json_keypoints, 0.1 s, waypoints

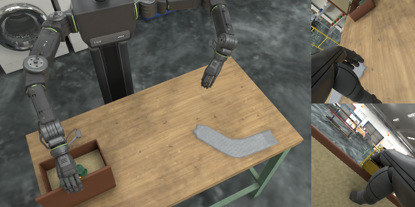R 805 -267 283, 42 5 -91, 90 14 42, 42, tips 13 13 105, 18 67 105, 4 67 105, -10 66 102, -23 71 92. L 429 400 168, 0 0 -100, -54 84 0, 79, tips 13 7 104, 18 -85 105, 3 -85 105, -11 -86 102, -23 -84 88. Base. Camera 1287 -103 1309, -57 15 -81, 30 95 -3
{"right": {"points": [755.1, -273.8, 391.9, 777.5, -271.7, 270.1, 833.0, -263.0, 296.1], "thumb": [12.6, 12.6, 104.6], "index": [17.7, 67.3, 105.1], "middle": [3.6, 66.7, 105.3], "ring": [-10.5, 66.1, 102.3], "little": [-23.3, 71.0, 91.6]}, "left": {"points": [428.9, 399.6, 288.3, 402.2, 441.3, 168.2, 456.2, 358.1, 168.4], "thumb": [12.6, 6.9, 104.1], "index": [18.1, -84.9, 105.0], "middle": [3.0, -84.9, 105.2], "ring": [-10.9, -85.7, 102.2], "little": [-23.5, -83.9, 88.0]}, "base": [0.0, 0.0, 0.000]}

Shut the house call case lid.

{"right": {"points": [759.3, -277.7, 408.1, 786.6, -274.1, 288.6, 831.8, -267.3, 309.8], "thumb": [12.6, 21.6, 103.6], "index": [17.7, 62.3, 105.1], "middle": [3.6, 65.4, 105.3], "ring": [-10.5, 64.1, 102.3], "little": [-23.4, 69.7, 91.3]}, "left": {"points": [429.3, 399.2, 288.4, 402.7, 440.8, 168.4, 456.5, 357.7, 168.4], "thumb": [12.7, 6.2, 104.1], "index": [18.0, -84.8, 105.0], "middle": [3.0, -84.3, 105.2], "ring": [-10.9, -85.1, 102.1], "little": [-23.9, -83.7, 87.9]}, "base": [0.2, -0.6, 0.000]}
